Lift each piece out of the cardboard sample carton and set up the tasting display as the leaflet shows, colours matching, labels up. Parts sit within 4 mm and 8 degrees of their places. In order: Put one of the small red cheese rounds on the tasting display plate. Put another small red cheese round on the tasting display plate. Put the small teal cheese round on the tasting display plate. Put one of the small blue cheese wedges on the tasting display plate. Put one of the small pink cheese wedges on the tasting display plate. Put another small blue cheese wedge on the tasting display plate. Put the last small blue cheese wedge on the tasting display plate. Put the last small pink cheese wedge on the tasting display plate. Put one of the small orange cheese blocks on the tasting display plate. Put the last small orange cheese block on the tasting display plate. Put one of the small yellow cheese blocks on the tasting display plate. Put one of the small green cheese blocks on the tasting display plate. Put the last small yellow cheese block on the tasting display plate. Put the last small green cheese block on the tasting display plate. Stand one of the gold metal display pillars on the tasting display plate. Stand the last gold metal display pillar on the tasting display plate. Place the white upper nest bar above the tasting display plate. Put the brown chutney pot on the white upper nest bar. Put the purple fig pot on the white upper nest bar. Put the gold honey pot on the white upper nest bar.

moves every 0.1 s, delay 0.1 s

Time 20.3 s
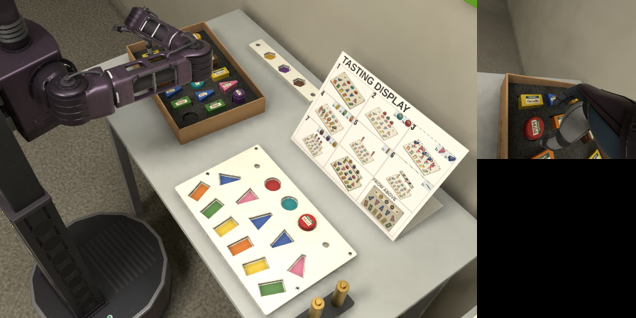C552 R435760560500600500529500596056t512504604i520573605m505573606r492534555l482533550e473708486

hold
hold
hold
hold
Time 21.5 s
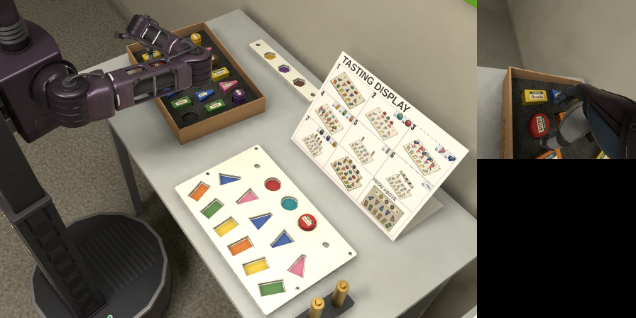C552 R435767560500600500529500596056t512504604i520573605m505573606r492534555l482533550e472713486

R499504500
hold
R499500500
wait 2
R498511500500499499500t501504500i500499500m500498499
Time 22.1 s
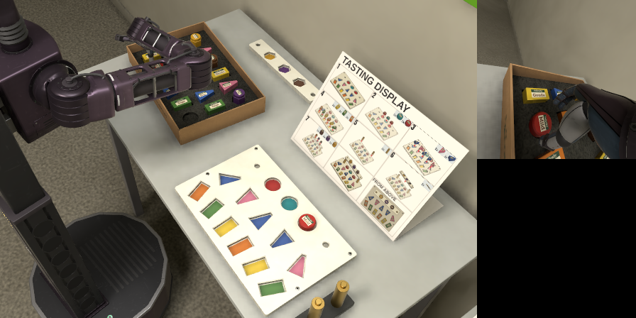C552 R435768560500600500529500596056t512504604i520573605m505573606r492534555l482533550e472714486

R498521499t501510500i500496500m500495499r500500499l500500499
R498522499t500504500i500498500m500498500r499500500l500501500
R499516500t500499500l500500501
R499508500m500502500r500500501l500500501
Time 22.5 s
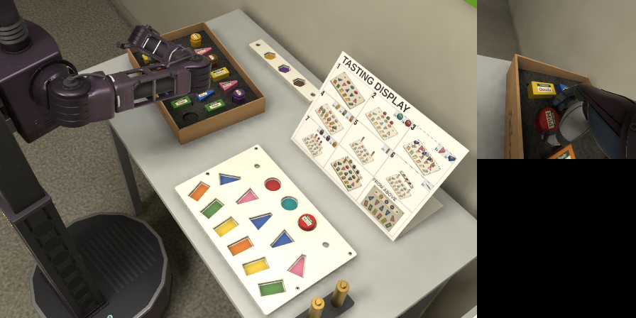C552 R435775560500600500528500596047t513511604i520571605m505570605r492534555l482533549e471718485

Rm500501500
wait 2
Rt500510500i500490500m500490500
R499499500t500506500i500498500m500498500l500500499
Rt501512499i499495499m500495499r500500498l500500498
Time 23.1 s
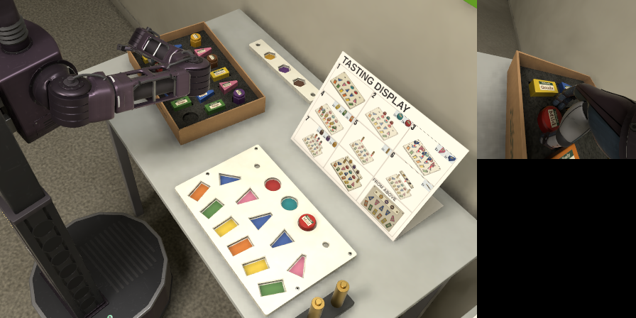C552 R435776560500600500528500596049t513508605i520570606m505570605r492534556l482533550e471719485

R499499500t501517497i499492499m500493498l501500498
Rt501518497r500500497l501500498
R499499500t501517497i499490499m500491499l501500498
R499497500t501518496i499490498m500491498r500500498
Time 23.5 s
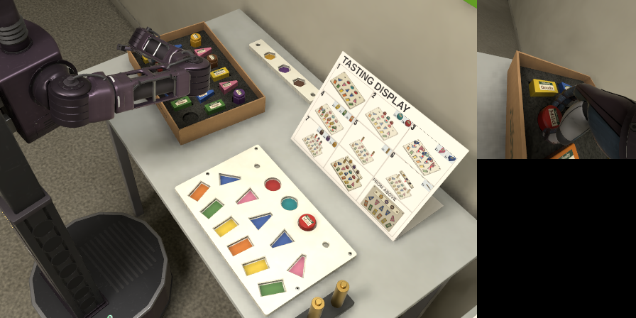C552 R435776559500600500528500596039t513515604i520566605m505566605r492534554l483533548e471719485

R499494500r500500498l500500498e501492502
R499485500r500500498l500500498
R500475498r500500498
R508467489
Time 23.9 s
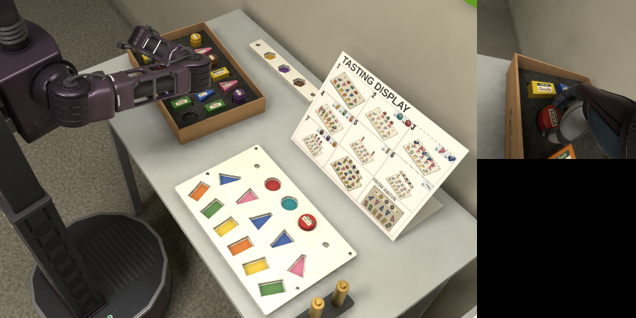C552 R435773560501600500528500596038t512515604i520565605m505565605r492534551l482533546e471717486

R516467477500499499500r500500498l500501498
R525476467
R531488460499499500500e523487454
R534496457r499501499l500501499e521491448
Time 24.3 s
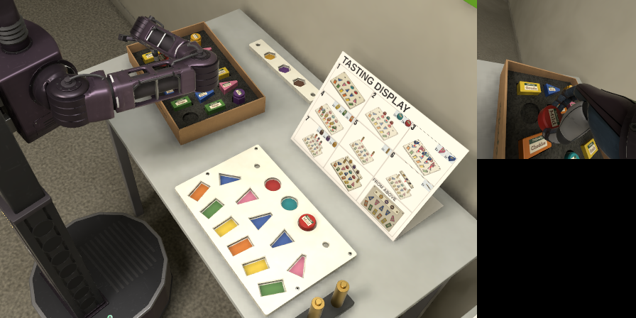C552 R443761549501600501527499596038t512515604i520565605m505565605r492534549l482534544e480708472

R534499457500499500500e518493443
R533500457500499500500
R533499457499499500500
R534500457499499500500t502518496i499491499r500501499
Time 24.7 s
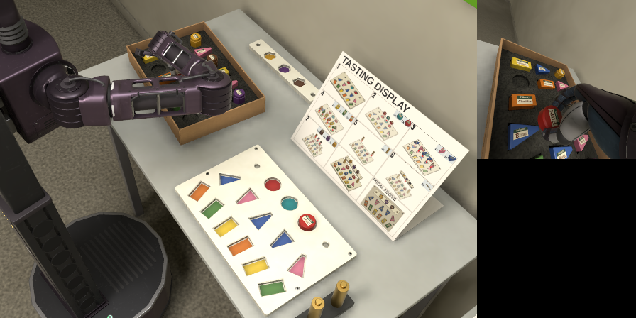C552 R456760534501600501526499597038t512515604i520565605m505565605r491534548l482535543e485706454

R534500457
R534500457500499500500
R533499457e491490445
R534499457499499500500
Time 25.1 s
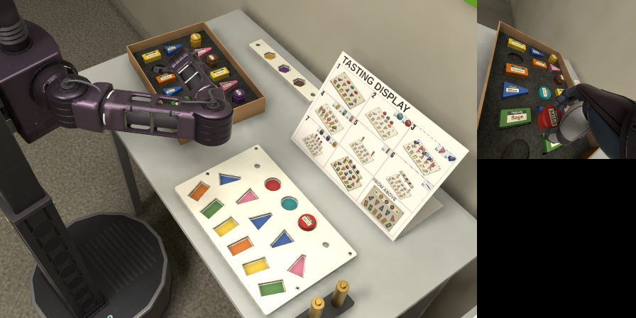C552 R470760516501600501524499597038t513515604i520566605m505565605r491535547l482535543e485705430

R534499457499499500500
R534499457499499500500
R534499457
R534500458500499500500
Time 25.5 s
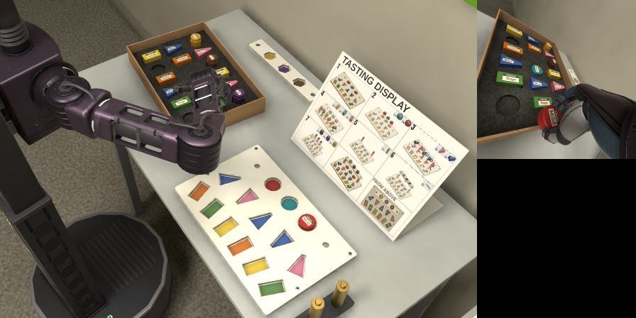C552 R484760498501600500523500597038t513515604i520566605m505565605r491535547l482535543e479702410

R534500458500498499500e481497470
R534500458
R534499457
R534500457499499500500
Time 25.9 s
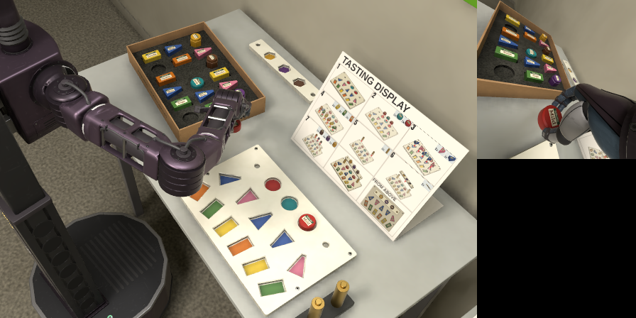C552 R501760478501600501521499598038t513515604i520566605m505565605r491535547l482535543e470701395

R534500458
R534501458499499500500
R533503459
R530512462500498499500
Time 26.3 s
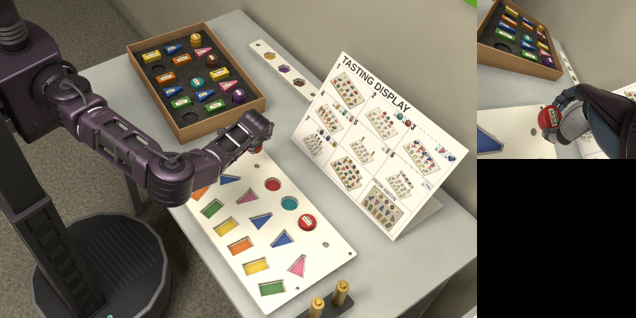C552 R515760460500600500520500598038t513515604i520566605m505565605r491535547l482535543e467702391

R526522468
R518526479
R508525490
R501519497
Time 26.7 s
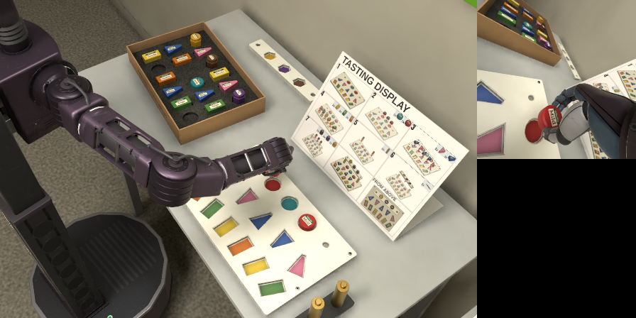C552 R524768449501600501519499598038t513515604i520566605m505565605r491535547l482535543e468702393

R499511500
R499506501
R499505500
R499503501
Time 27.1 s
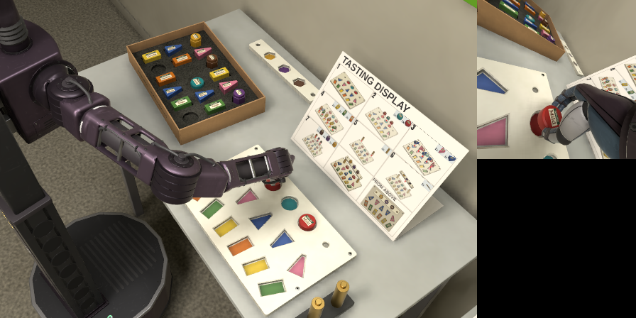C552 R525774448501600500519499598038t513515604i520566605m505565605r491535547l482535543e470704395

hold
hold
Rt500518496i499490499r500501499
hold
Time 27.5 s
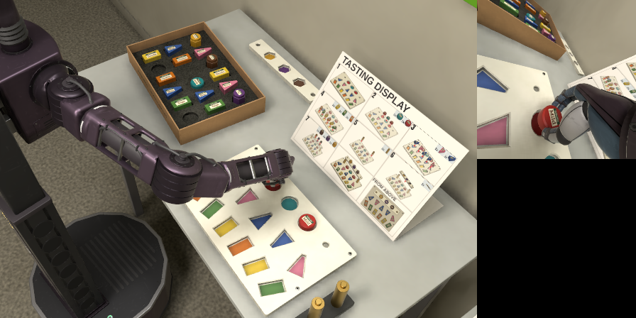C552 R525775448501600500519500598038t513515604i520566605m505565605r491535547l482535543e470704395

hold
hold
R499498501
hold
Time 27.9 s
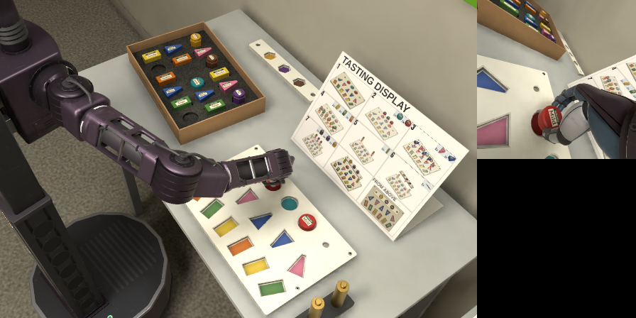C552 R525775448501600500519500598038t512515604i520566605m505565605r492536547l482535543e470704395

hold
hold
R498506500501500501500
R498512499502501501500
R499514499502501501500
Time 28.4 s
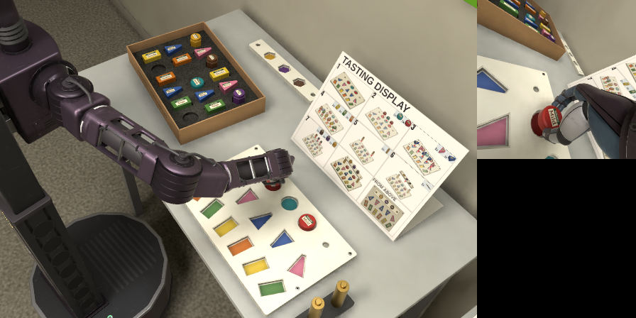C552 R525775448501600501519499598038t512515604i520566605m505565605r492536547l482535543e470704395

R499512500
R499508500
hold
Rt502518496
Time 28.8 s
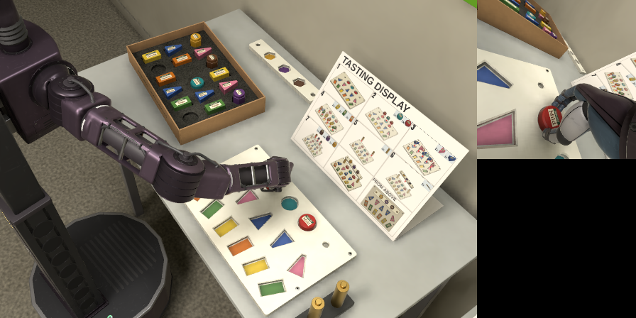C552 R525780447500600503520497598038t512515604i520565605m505565605r492536547l482535543e471705397

hold
hold
R499499501t501509499i499495500m500496500
Rt499500500i500499500m500499500
Rt500498500i500502500m500502500
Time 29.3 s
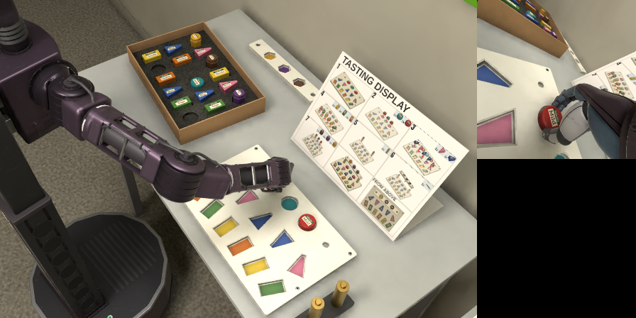C552 R525780447500600503520498598039t512514604i520566606m505566605r492536547l482535543e471705397

R499497501t500496500i500504500m500504500
R499487501t500491500i500509500m500509500r500500501l500500501
R498475502i500507500r500497503l501498502
R493464509500502500500t500495500i500504500m500504500r500498505l500499504
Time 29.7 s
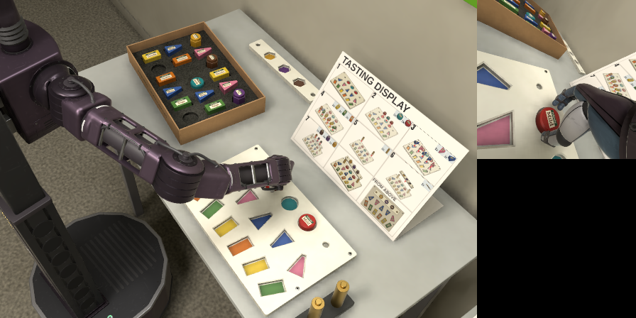C552 R525776448500600503520497598054t512506604i520573606m506573605r492535548l482534544e470704395

R487460519500503500500r500499503l500499503
R480467531500504500500r500500502
R475480541500504500500r500501503l500500501
R473491546500505500500l500500501
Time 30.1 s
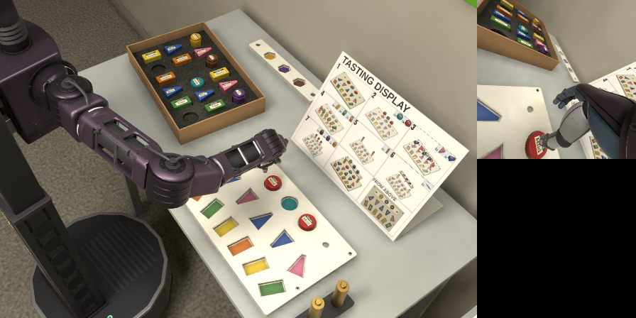C552 R519763457500600502524498597056t512505604i520574606m506574605r492534551l482533547e467702391

R471497548500505501500r500501503l500500501
R470500548500505501500r500500502l500500501
R470500548500505500500l501500501
R471499548500505500500r500499501l501500501
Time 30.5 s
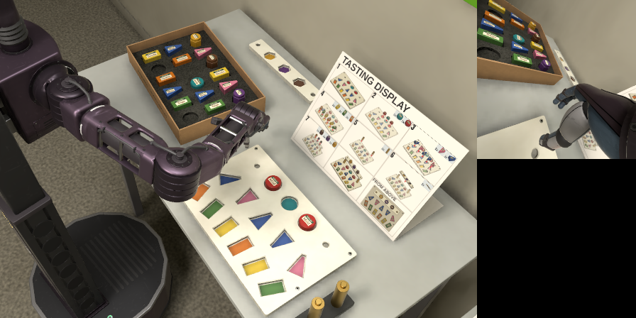C552 R507762476500600502530498595056t512505604i520574606m506574605r492535555l482533548e470702395

R471499548500505500500l500500501
R471500547500505500500l500500502
R470500547500505500500e521493539
R470500547500505500500
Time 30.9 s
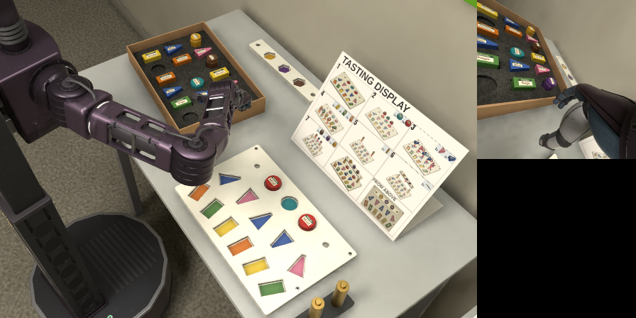C552 R496762495500600501537499593056t512505604i520574606m506574605r492534555l482533549e477704406

R471498548500505500500
R469500548500505501500
R470500547500505500500
R471500546500505500500
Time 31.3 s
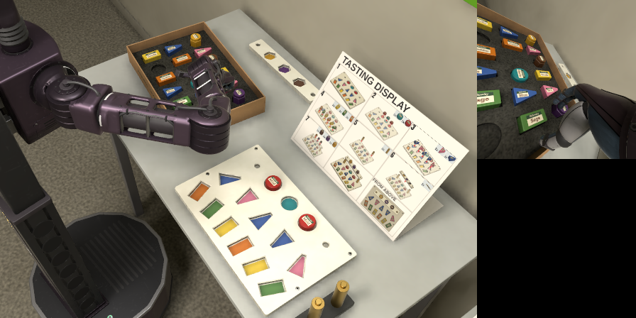C552 R484762515500600501543499590056t512505604i520574606m506574605r492534555l482533550e485703426

R471500547500505500500
R471501547500505500500e499503557
R472503544499504500500
R478507534500504500500
